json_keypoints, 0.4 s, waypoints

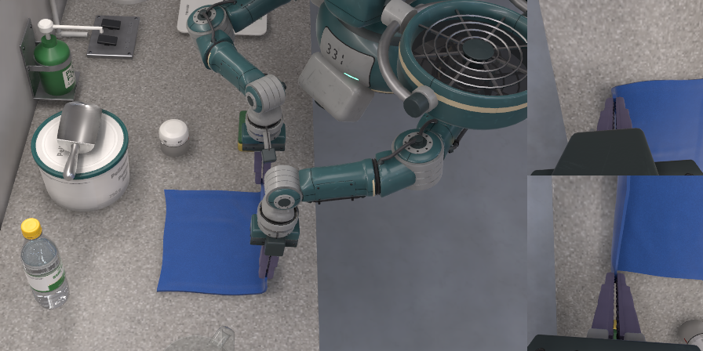R 306 -32 55, 1 1 -100, 73 -68 0, 3. L 456 135 55, 9 -3 -100, 73 -68 9, 2. Camera 1048 695 1278, -46 -45 -76, -72 69 3
{"right": {"points": [305.7, -33.2, 174.7, 298.1, -24.4, 54.7, 314.8, -40.0, 54.7]}, "left": {"points": [444.3, 138.6, 174.7, 463.9, 127.7, 56.3, 447.5, 143.0, 54.3]}}

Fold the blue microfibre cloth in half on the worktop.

{"right": {"points": [351.9, -74.6, 229.8, 343.1, -65.4, 109.8, 361.7, -82.8, 109.8]}, "left": {"points": [458.1, 106.0, 222.5, 505.4, 86.8, 113.5, 491.9, 100.0, 107.1]}}
